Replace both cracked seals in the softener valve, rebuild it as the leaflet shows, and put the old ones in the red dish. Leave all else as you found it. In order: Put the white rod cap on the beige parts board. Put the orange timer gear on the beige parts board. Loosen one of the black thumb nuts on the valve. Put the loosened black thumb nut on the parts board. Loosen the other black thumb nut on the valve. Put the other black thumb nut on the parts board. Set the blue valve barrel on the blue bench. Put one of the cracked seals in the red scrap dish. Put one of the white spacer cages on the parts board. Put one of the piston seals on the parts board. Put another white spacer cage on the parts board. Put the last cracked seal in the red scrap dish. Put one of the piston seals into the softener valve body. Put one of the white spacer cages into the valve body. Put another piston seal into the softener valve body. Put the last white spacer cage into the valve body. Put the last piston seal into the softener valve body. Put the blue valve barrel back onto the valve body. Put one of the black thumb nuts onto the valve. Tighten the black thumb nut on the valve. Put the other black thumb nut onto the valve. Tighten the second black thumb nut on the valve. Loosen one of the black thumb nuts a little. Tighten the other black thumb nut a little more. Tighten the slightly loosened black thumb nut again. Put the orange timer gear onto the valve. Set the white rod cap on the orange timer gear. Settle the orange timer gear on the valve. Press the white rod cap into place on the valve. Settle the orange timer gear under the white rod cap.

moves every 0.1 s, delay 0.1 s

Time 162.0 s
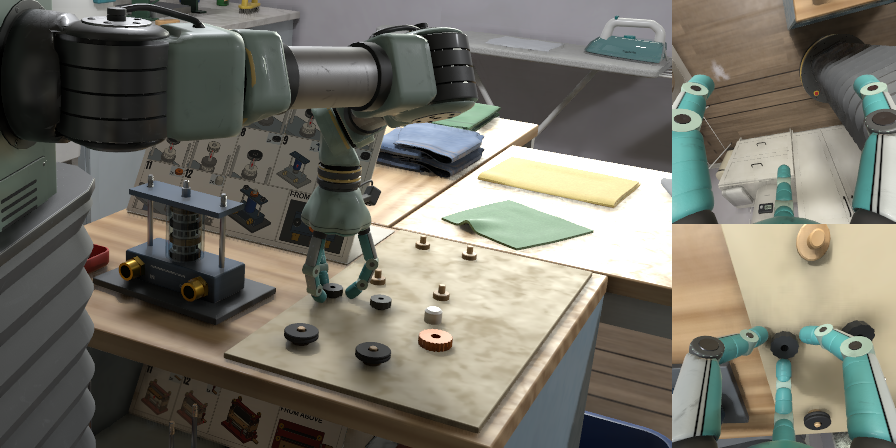C519 R509637576500600500544500410040t500472647i525514647m476514647e530549515 L348564556500600500599500485142t500582647i571459647m429459647e284524534

hold
Ri501501500
hold
Ri499500500
hold
hold
Ri499499500
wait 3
R499489499
R499478499t500498500i501501500m499501500
R497464500500501500500
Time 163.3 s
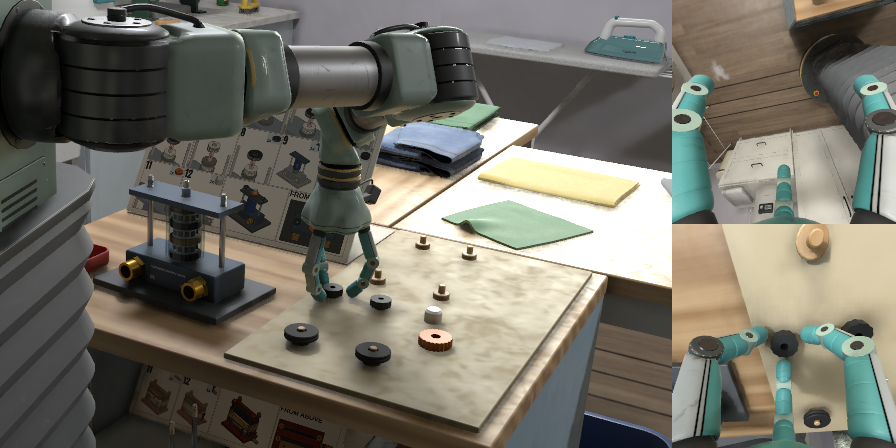C519 R509634577500600500544500410041t500472647i525514647m475514647e530548515 L349564556500600500599500485142t500582647i571459647m429459647e284524534

R495457499500503500500t500496500i503502500m497502500
R490453499500508500500t500495500i504503500m496503500
R484453498500513500500i503502500
R479454497500517500500t500494500i506503500m494504500
R477455497500518500500t500497500i504502500m496502500
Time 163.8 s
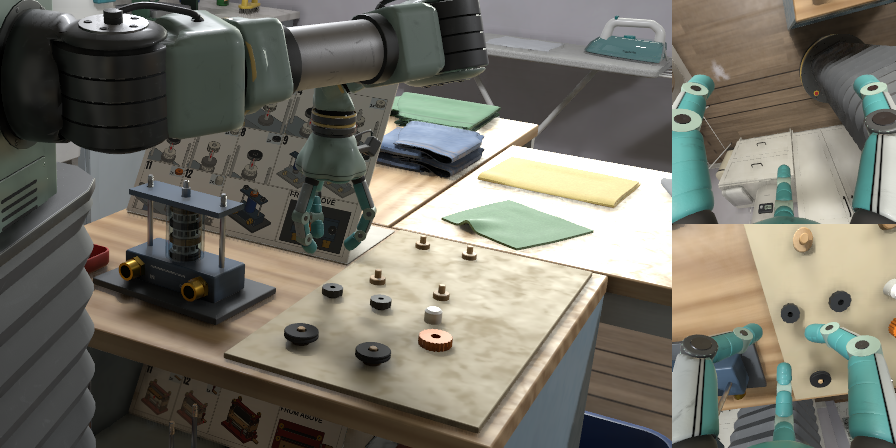C519 R504615576500600500531500405053t500465647i529517647m471517647e531537513 L348564556500600500599500485142t500582647i571459647m429459647e284524534

R476456497500518500500t500492500i508504500m492504500
R475457497499518500500t500497500i503502500m497502500
R473460496499518500500t500491500i508505500m492504500
R470464497500518500500t500497500i503502500m497502500
R466471498500518500500t500491500i508504500m492504500
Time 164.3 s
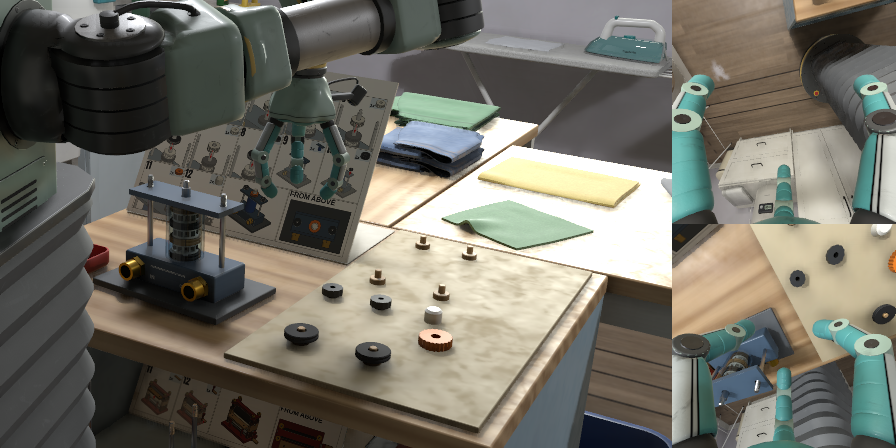C519 R492597575501600500503500400072t500456647i538522647m462522647e528528514 L348564556500600500599500485142t500582647i571459647m429459647e284524534

R462478500500518500500t500497500i503502500m497502500
R458486502500519501500t500492500i507504500m493504500
R455493504500519501500t500497500i503502500m497502500
R453497505500519501500t500493500i506504500m494504500
R452499505500519500500t500496500i504502500m496502500
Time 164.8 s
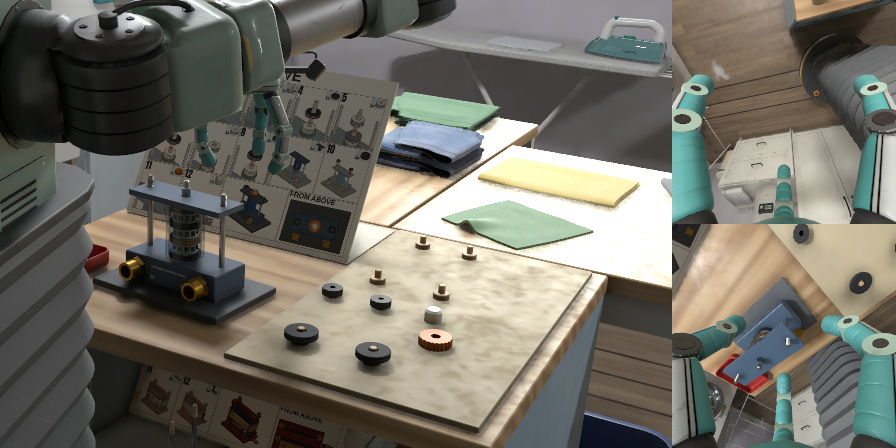C519 R473591575500600500473500404088t500448647i545526647m455526647e520525522 L348564556500600500599500485142t500582647i571459647m429459647e284524534

R453500504500519500500t500494500i506503500m494503500
R456503504500518500500t500496500
R467510503500514500500
R480518502500510500500
R492522500
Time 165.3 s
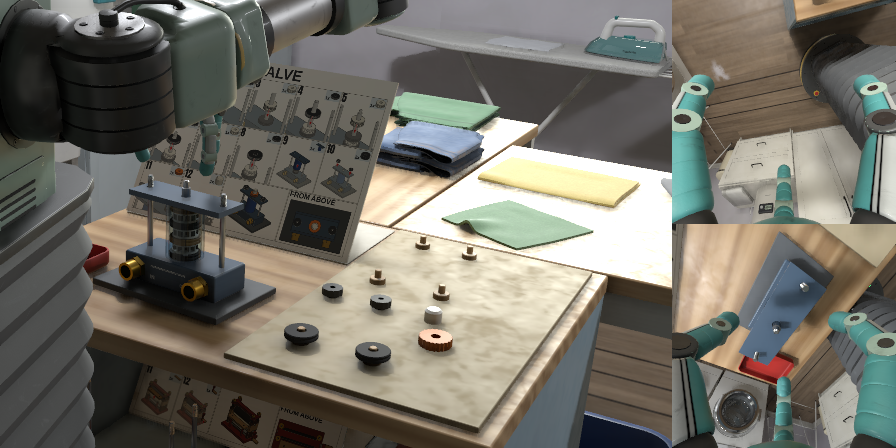C519 R456594576501600500451500413100t500442647i550529647m450529647e510528532 L348564556500600500599500485142t500582647i571459647m429459647e284524534

R498519500500503501500
R501512499
hold
hold
R500498498
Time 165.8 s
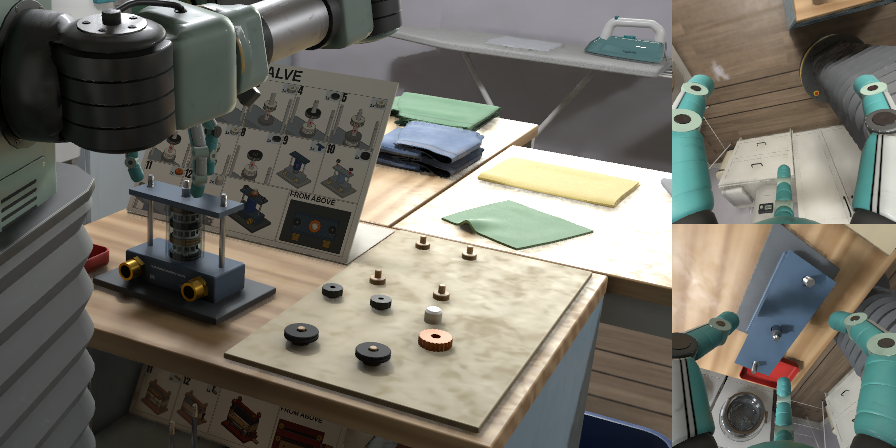C519 R455600577500600499448500414100t500442647i550529647m450529647e509532533 L348564556500600500599500485142t500582647i571459647m429459647e284524534

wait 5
R501499499
hold
hold
R501502498
R501505498i499500500m501500500
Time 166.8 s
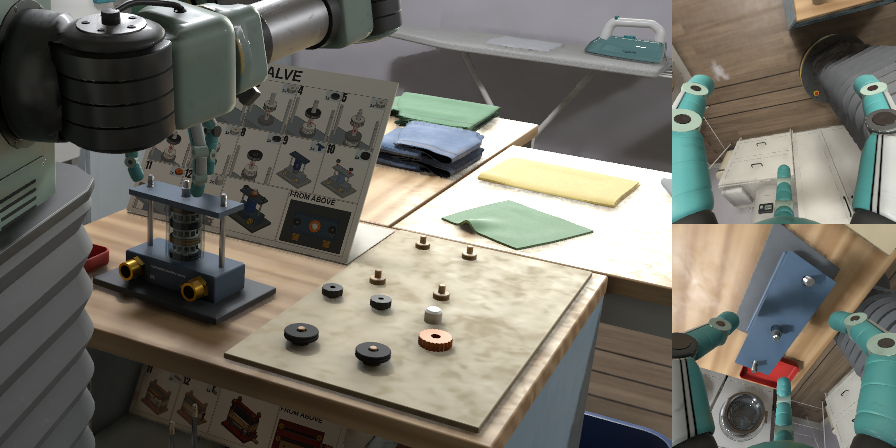C519 R455600577500600500448500414100t500442647i550529647m450529647e510532533 L348564556500600500599500485142t500582647i571459647m429459647e284524534

R500510498e498504502
R500512497t500501500
R500513497
R500512497
R501510498
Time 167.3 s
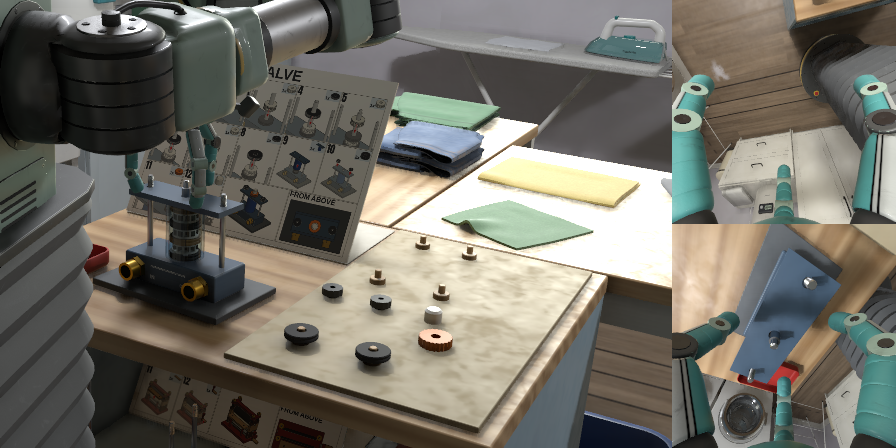C519 R455605576500600500448500414099t500442647i550529647m450529647e510534533 L348564556500600500599500485142t500582647i571459647m429459647e284524534

R501507498
hold
hold
hold
Rt500504500i497498500m503498500
Ri496498500m504498500
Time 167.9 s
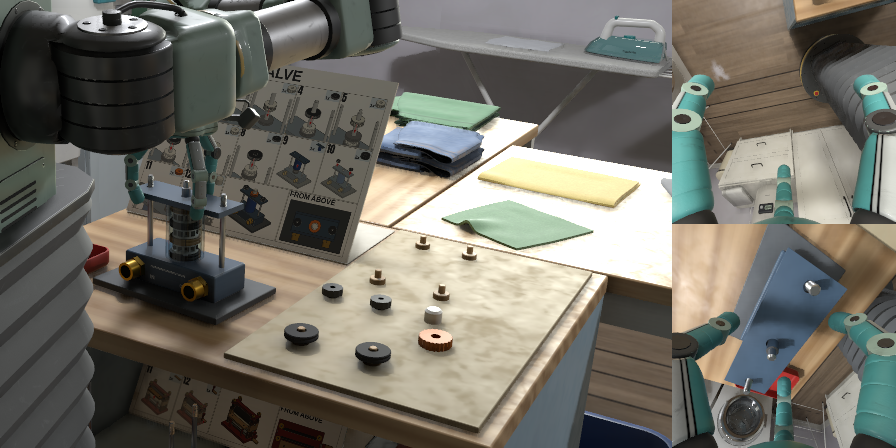C519 R455607576500600500448500414099t500443647i550529647m450529647e510536533 L348564556500600500599500485142t500582647i571459647m429459647e284524534

R500499499t500504500i496498500m504498500
Ri496497500m504497500
Ri496497500m504497500
Rt500502500i496497500m504497500
Rt500503500i496498500m504498500
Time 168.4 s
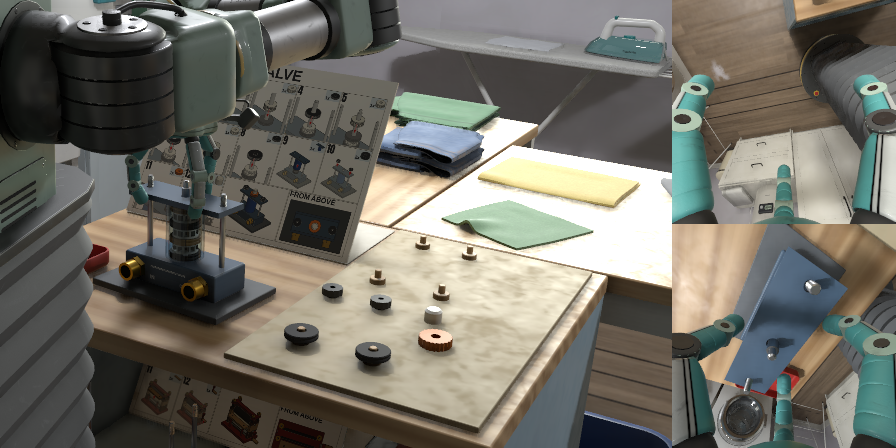C519 R455607576500600500448500414086t500447647i544525647m456525647e510536533 L348564556500600500599500485142t500582647i571459647m429459647e284524534

Rt500504500i496498500m504498500
Rt500505500i496498500m504498500
Rt500505500i496498500m504497500
Rt500505500i496497500m504497500
Rt500499500i496497500m504497500
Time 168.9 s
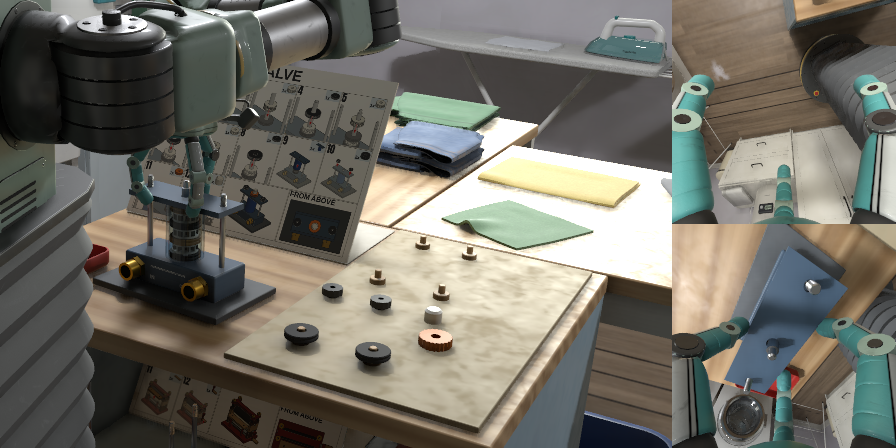C519 R455607576500600500448500414074t500452647i537522647m463522647e510536533 L348564556500600500599500485142t500582647i571459647m429459647e284524534

Rt500499500i500500499m504497500
Ri501500500m505497500
Rt500501500i498499500m501499500
Rt500511498i487492497m511493497
Rt500520496i477486493m520487493
Rt500525494i474483490m527483489
Rt500525494i481484492m520483491
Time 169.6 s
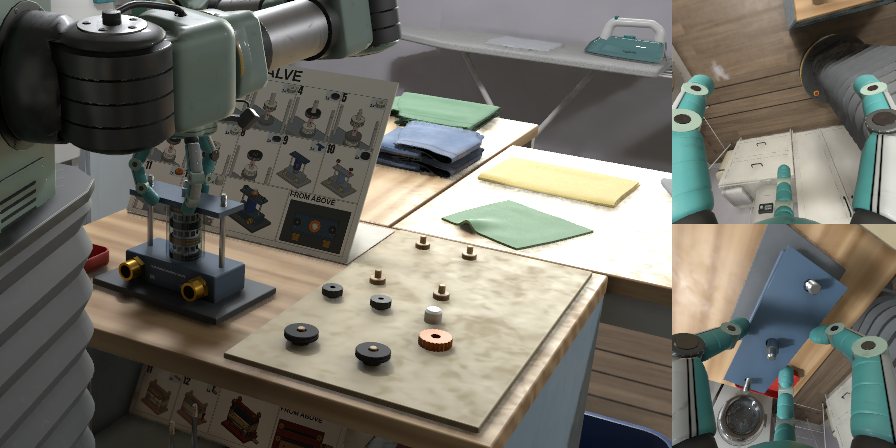C519 R455608576500600499448500414057t500454646i525520644m475520645e510536533 L348564556500600500599500485142t500582647i571459647m429459647e284524534

R501497499t500529492i485482493m516481492
R501495499t500528493i488481493m511481493
R501493499t500527493i489480493m510480493
R500492499
R500492500i491480493m509479493
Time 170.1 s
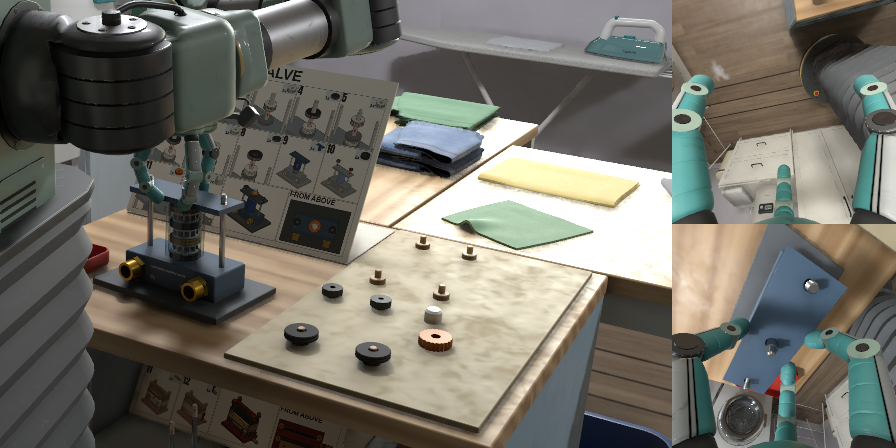C519 R455606576500600499448500414054t500453646i523519644m478519644e510535533 L348564556500600500599500485142t500582647i571459647m429459647e284524534

R501492500
R501492500i492479494m508479494
R501491500
R501491500i493479494m507478494
R501491500
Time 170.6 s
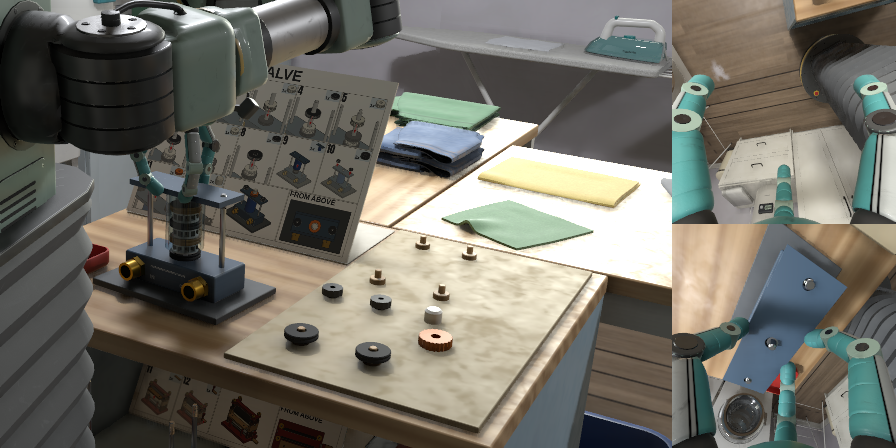C519 R455603576500600499448499414055t500453646i523519645m477519645e510533533 L348564556500600500599500485142t500582647i571459647m429459647e284524534

R501491500i494479494m505477494
R501491500
R501491500i495478494m504477494
R501491500
R501491499t500529493m506480494
